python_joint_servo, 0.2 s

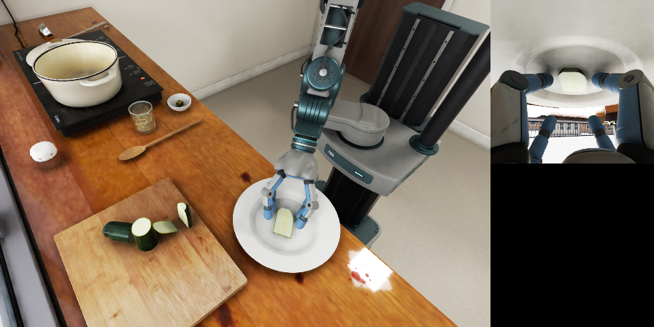R joints 58 -89 -2 144 0 -5 -46, 491 75 49, 56 36 -74, 6 88 47, 85, tips 0 -52 158, 53 0 157, 0 51 158, -52 0 158. Torso joints 580. Camera 820 282 646, -44 -49 -75, -77 64 4
arm.servo_j([1.006, -1.561, -0.028, 2.521, -0.008, -0.083, -0.794])
arm.gripper.move(0.085)
arm.move_thumb(0.000, -0.052, 0.158)
arm.move_index(0.053, 0.000, 0.157)
arm.move_middle(0.000, 0.051, 0.158)
arm.move_ring(-0.052, 0.000, 0.158)
torso.move(0.580)

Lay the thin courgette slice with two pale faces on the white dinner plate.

arm.servo_j([1.002, -1.554, -0.089, 2.501, -0.011, -0.003, -0.796])
arm.gripper.move(0.084)
arm.move_thumb(0.000, -0.052, 0.157)
arm.move_index(0.052, 0.000, 0.157)
arm.move_ring(-0.051, 0.000, 0.158)
torso.move(0.579)
